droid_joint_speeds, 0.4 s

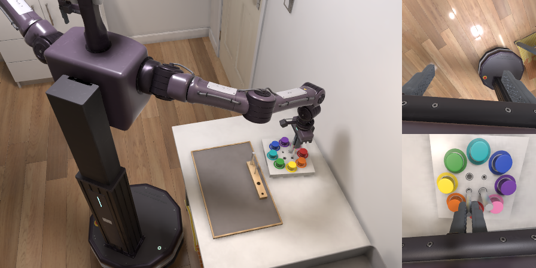R joints 52 87 -74 60 -70 9 121, 328 -680 122, 0 0 -100, 83 56 0, 8. L joints -20 124 16 103 -75 29 118, 436 421 343, 0 0 -100, 0 -100 0, 110. Torso joints 818. Base. Camera -688 -643 1302, 59 23 -77, 38 -92 2

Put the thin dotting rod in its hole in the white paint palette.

[-0.02, -0.02, -0.01, -0.03, 0.03, 0.01, 0.00, 1.00, 0.00, 0.00, 0.00, 0.00, 0.00, 0.00, 0.00, 0.00, 0.000, 0.000, 0.000, 0.000]
